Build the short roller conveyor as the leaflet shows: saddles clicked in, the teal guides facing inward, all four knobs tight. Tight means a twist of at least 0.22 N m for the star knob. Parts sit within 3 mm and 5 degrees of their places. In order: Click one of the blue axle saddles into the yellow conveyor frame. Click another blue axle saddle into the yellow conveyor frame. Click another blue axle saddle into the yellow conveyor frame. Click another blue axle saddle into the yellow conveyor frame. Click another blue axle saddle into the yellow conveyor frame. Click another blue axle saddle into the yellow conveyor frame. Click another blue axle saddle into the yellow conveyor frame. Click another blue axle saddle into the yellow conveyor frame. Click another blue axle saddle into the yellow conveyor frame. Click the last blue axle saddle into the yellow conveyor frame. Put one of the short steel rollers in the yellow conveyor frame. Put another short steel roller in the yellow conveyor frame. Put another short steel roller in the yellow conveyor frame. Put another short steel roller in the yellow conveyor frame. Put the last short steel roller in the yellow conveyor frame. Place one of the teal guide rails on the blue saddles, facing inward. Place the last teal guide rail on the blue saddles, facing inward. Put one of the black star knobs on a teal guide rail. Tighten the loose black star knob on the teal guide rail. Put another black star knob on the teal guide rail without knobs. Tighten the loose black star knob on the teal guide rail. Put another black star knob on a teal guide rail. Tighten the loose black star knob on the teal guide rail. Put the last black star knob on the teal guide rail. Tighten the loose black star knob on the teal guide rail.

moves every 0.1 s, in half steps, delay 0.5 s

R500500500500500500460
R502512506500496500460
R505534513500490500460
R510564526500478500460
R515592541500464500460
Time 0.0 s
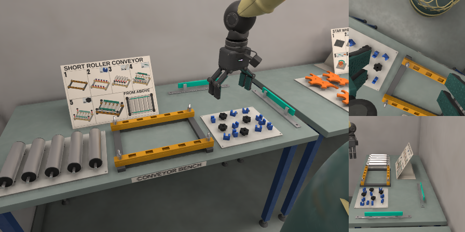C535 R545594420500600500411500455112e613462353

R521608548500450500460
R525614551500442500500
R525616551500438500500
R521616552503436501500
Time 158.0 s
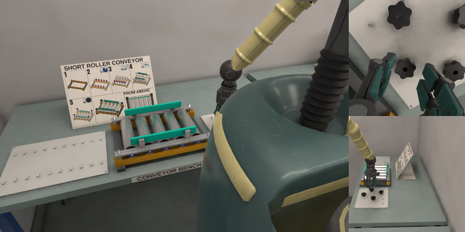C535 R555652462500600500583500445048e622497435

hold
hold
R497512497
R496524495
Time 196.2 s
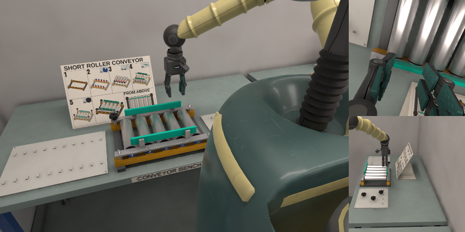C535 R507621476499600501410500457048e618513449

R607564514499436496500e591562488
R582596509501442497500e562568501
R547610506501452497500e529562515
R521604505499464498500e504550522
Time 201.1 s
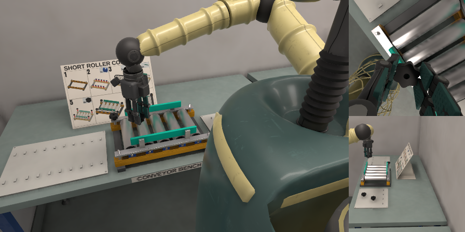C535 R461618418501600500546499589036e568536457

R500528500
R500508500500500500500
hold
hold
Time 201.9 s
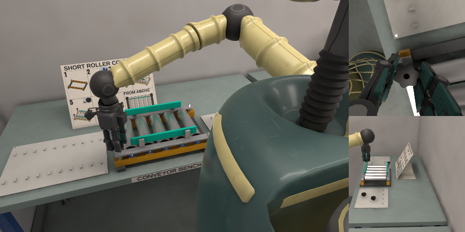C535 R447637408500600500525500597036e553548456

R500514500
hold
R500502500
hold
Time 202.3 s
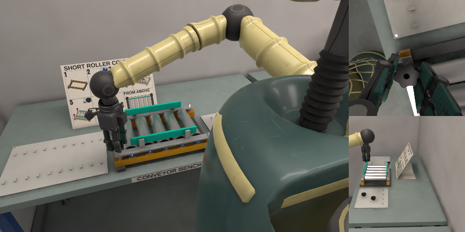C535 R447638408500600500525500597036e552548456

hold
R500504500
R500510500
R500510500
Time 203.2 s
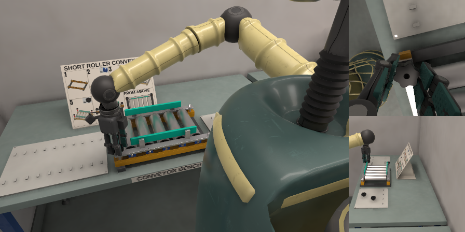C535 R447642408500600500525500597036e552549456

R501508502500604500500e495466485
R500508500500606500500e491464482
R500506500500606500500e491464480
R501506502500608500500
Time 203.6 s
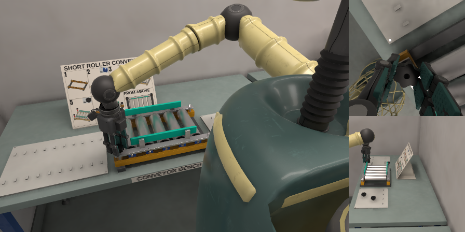C535 R447642408500600500566500575036e551546454

R501506502500610500500e489458476
R502506499500610500500
R502506499500610500500e485456469
R502506499500610500500
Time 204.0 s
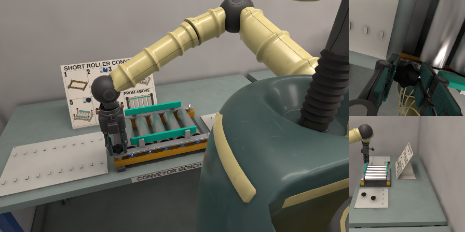C535 R447642408500600500600500506036e550538451

R500506500500610500500e481452460
R502506499499612498500
R502506499499614498500e476450451
R500506500499616498500
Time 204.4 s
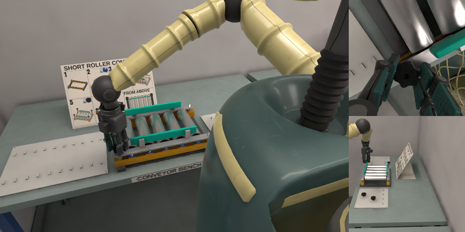C535 R447642408500600500573500431036e547528445

R500506500499616498500e470450441
R500506500499616498500
R500506500499610498500e468454435
R500506500499600498500
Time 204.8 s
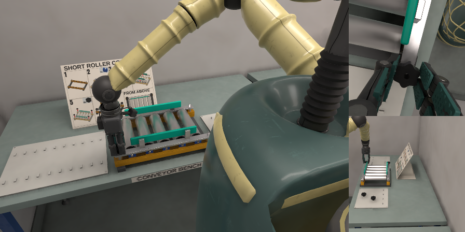C535 R447642408499600500498500400036e544517435

R500504500500592500500e479478459
R500504500500590500500e487490477
R500504500499590498500e492498490
R500504500499588498500e492500496
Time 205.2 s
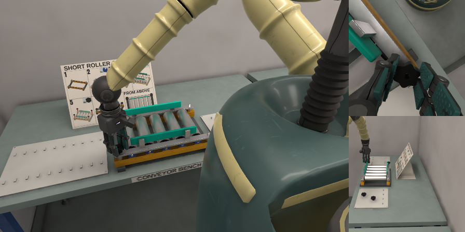C535 R447642408499600500424499435036e538506421

R500504500500588500500e496502501
R500504500500584500515e499504503
R500504500499554498512e499506504
R500504500499520498500
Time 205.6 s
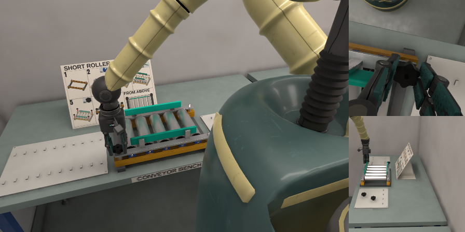C535 R447642408499600500400499497036e535502415

R497500499500504500500
R499500498
hold
hold
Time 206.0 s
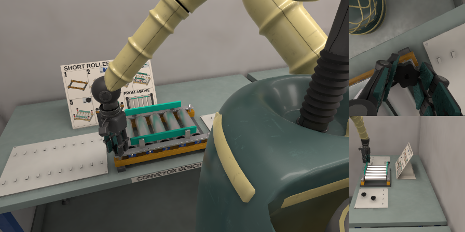C535 R447642408500600500414500550048e535502415

hold
R500500500500462500500e513516529
R500498500500422500500
R501500504500402500500e532542565
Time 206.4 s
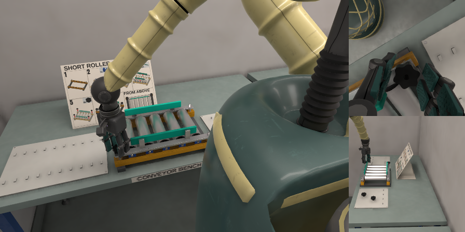C535 R447642408500600500414500552048e534502415

R501498502500396500500
R500498500500392500500e530552566
R500498500500390500500
R501502502500390500500e525556557
R501502502500392500500
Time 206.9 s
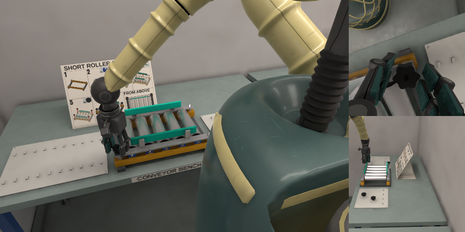C535 R447642408500600500401500517048e538508424

R500502500500392500500e521554546
R499500498500390500500
R499502498500390500500e515550535
R500500500500392500500e514550533
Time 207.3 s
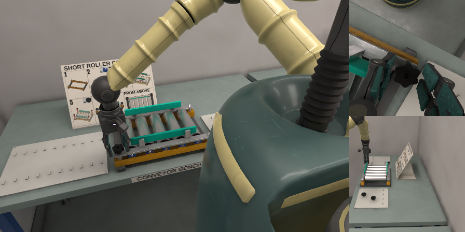C535 R447642408500600500421500439048e544519437

R500500500500394500500e513548529
R500500500501394502500
R502502499501396502500e510540522
R501500497500396500500e507542521
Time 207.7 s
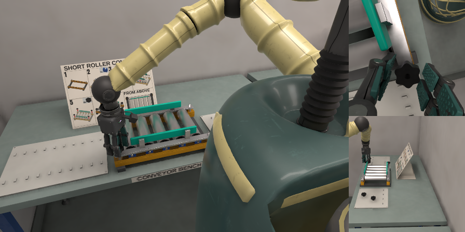C535 R447642408500600500491500400048e548530446

R500502500502396499500e507540519
R500500500502396499500
R499500498500396500500e505532513
R500498500500396500500e507536514
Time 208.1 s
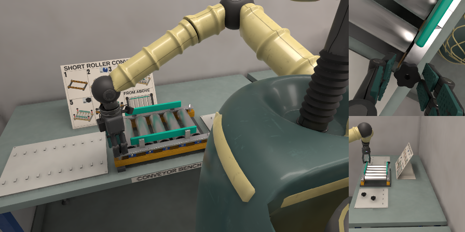C535 R447642408499600500565500424048e550540452

R501500502500396500500e507536514
R500500500500396500500
R499500498500396500500e503528509
R499502498500396500500e503532509
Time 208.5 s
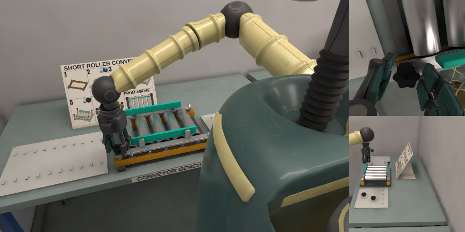C535 R447642408500600500600500493048e552547455

R500502500500398500500e503526508
R500500500500404500500e502520506
R499500498500424500460
R499500498500462500460e501512504
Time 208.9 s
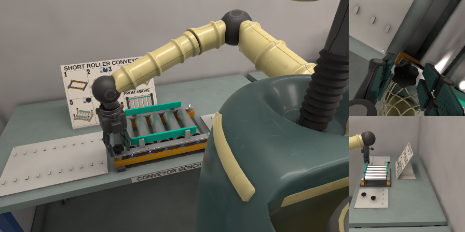C535 R447642408500600500575500566048e553554458

R500500500500490500460
R501500502500500500490
R501500502500518500490
R501500502500554500490e499486496
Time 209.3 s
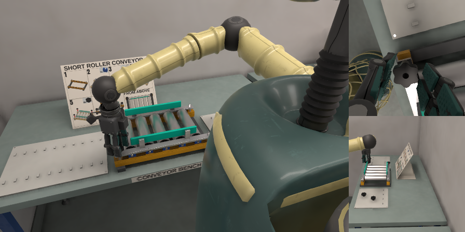C535 R447642408500600500512500599048e553559459

R501500502500584500500e498482494
R499500503500600500500e498480494
R499500503500606500500
R499500503500606500500e497470491
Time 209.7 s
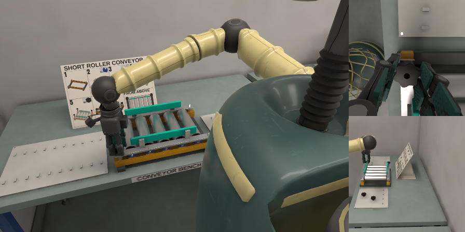C535 R447642408500600500503500600036e553559459

R499500503500606500500e497474491
R499500504500606500500e497472491
R501500504500608500500e496468489
R501502504500608500500e495466487
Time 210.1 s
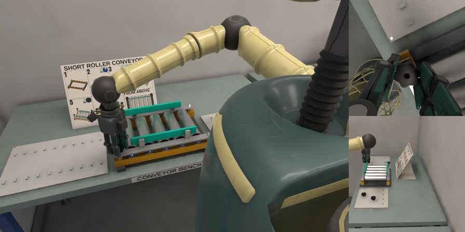C535 R447642408500600500561500579036e552554458

R501502504500608500500e495466485
R501502504500608500500e492468484
R501500504500608500500
R501500504500606500500e491460480
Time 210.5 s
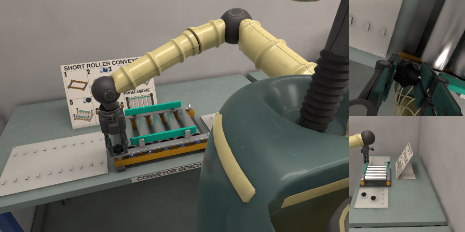C535 R447642408500600500599500513036e552548456

R501502504500606500500
R501502504500608500500e489458476
R501502504499612498500e488458472
R501502504499612498500e487454469
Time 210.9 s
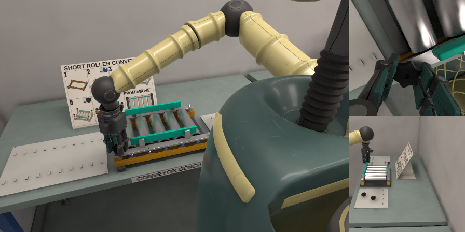C535 R447642408500600500579500439036e550540452

R501500504500612500500e485452465
R501500502499612498500
R501500502499612498500e480448456
R501500502500612500500e479450454
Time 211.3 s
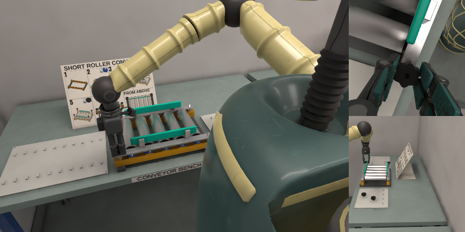C535 R447642408499600500512500401036e548531447

R501500502500612500500
R501500502499612498500e475448443
R501500502500612500500e474450441
R501500502500606500500
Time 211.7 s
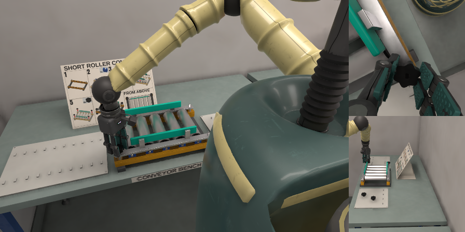C535 R447642408500600500435500424036e544521438

R501500502500596500514e472460440
R501500502500562500512
R501500502500524500500
hold
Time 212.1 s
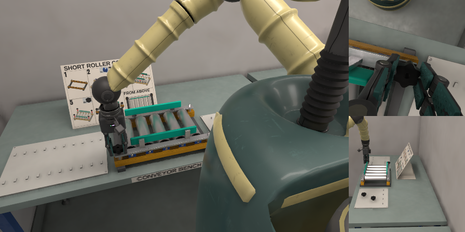C535 R447642408500600500400500497036e540510426

hold
R499500498502500499500
hold
hold
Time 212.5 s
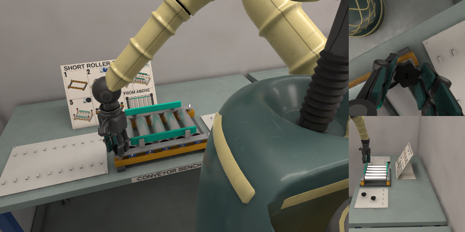C535 R447642408499600499414500551048e536504418

hold
R500498500500462500500
R498498501500424500500e524534555
R499500503500402500500
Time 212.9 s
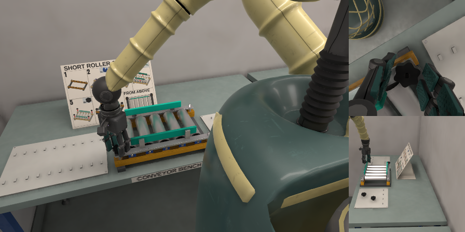C535 R447643408500600500414500552048e536504417

R501502502500394500500e528552564
R499500498500392500500
R499500498500392500500e525556557
R500500500500390500500
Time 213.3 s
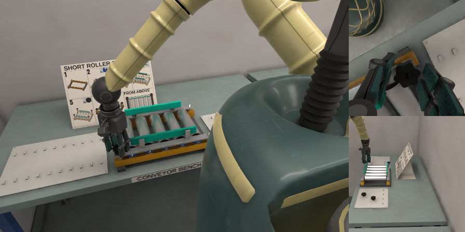C535 R447642408500600500406500534048e538507423

R501502502500390500500e519554546
R500500500502392499500e518554543
R499500498502392499500
R499502498500390500500e513548531
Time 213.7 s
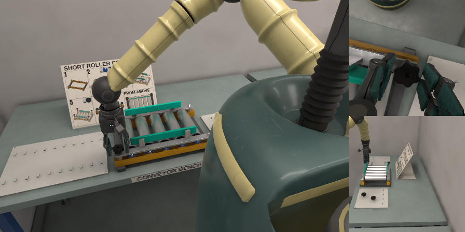C535 R447642408500600500410500457048e544518436

R500500500500390500500e513550531
R500502500500392500500
R499500498500396500500e508540523
R499500498500396500500e510542522
